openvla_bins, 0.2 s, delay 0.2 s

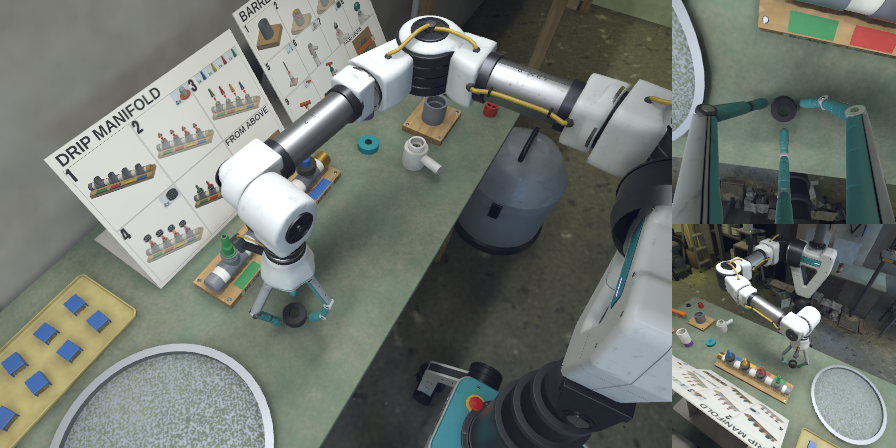R -74 151 864, -1 57 82, 79 -50 35, 55, tips 0 -34 199, 30 17 200, -29 17 200. Base. Camera 827, 1 -57 -82

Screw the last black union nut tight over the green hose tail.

128 129 130 128 128 128 81 128 128 128 128 128 128 128 128 128 128 128 128
